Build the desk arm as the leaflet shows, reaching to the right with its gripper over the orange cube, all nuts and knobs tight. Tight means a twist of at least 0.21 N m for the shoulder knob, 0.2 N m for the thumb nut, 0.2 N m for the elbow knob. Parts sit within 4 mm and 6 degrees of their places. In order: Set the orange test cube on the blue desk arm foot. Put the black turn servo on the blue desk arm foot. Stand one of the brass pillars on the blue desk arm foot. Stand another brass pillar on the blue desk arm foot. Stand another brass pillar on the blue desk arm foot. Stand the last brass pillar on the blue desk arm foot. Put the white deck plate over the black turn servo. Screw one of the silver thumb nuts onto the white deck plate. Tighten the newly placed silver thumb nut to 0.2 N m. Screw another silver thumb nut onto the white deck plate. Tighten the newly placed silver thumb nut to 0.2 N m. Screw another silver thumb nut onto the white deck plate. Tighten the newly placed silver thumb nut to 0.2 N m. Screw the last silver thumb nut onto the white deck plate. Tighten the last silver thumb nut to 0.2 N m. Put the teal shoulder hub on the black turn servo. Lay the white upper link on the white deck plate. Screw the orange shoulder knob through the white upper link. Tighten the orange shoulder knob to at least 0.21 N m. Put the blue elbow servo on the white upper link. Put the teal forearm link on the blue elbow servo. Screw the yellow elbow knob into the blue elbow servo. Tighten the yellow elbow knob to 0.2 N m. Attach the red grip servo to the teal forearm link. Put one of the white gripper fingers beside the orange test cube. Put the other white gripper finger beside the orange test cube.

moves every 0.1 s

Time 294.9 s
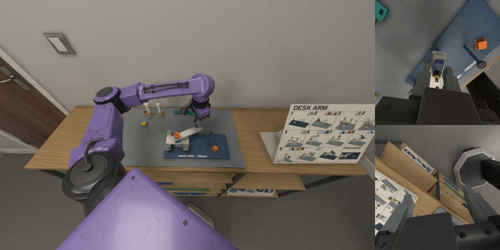C552 R615583255499600499434499425094e614551173 L514623347499600500542500409027e430578341 E534552

L498462503500502500515
L492469516500507500500
L485481530500513500500
L478495545500519500500e490505496
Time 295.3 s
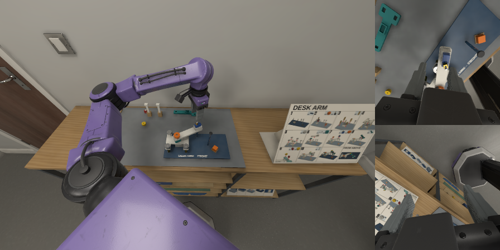C552 R615583255499600499434499425094e614551174 L511612352499600500535500406042e429573341 E534552

L473505554500522500500e490513496
L470511557500524500500e492515497
L468513558501523501500e493513497
L468513558501521501500e497513498
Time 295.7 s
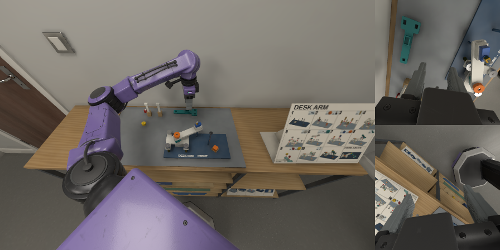C552 R615582255499600499434499425094e614550173 L501614373499600500505500400042e427577340 E534552

L469513558501517500500e502512500
L471517556501511500500e506513501
L473524551501506500500
L479534538
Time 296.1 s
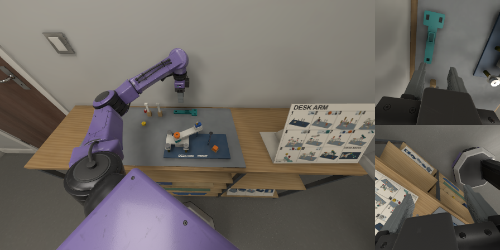C552 R615582255499600499434499425094e614550173 L491620392499600499492499400042e428581340 E534552

L487543524
L494548512
L498548505e499519496
L499541502
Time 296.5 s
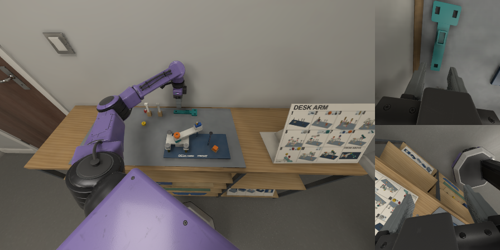C552 R615582255499600499434499425094e614550173 L488636397499600500492500400042e429587340 E534552

L500532500
L500518500
hold
hold
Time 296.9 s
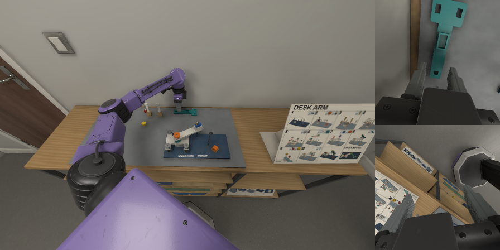C552 R615582255499600499434499425094e614550173 L488643397499600500492500400042e429590339 E534552

hold
L501512499
L502522499
L501528499
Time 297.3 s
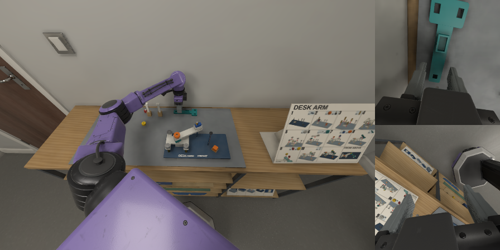C552 R615582255499600499434499425094e614550174 L489646397499600500492500400042e429591339 E534552

L501523500
L500515500
hold
hold
